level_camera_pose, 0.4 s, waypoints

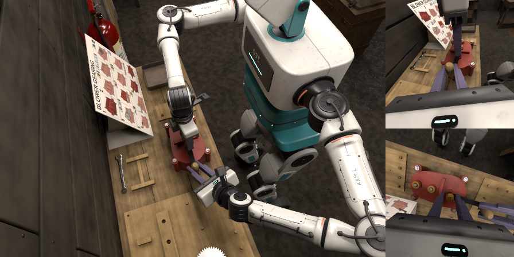R -82 880 490, 0 100 0, 43 0 -91, 35. L -57 869 384, -50 53 68, 81 0 59, 23. Base. Camera 1824, -6 85 53, 100 7 0
R479720373500600500543500409035 L486717346450553568581500559023 B500500500

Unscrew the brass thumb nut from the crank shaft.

R479720373500600500451500413035 L486717346450553568581500559000
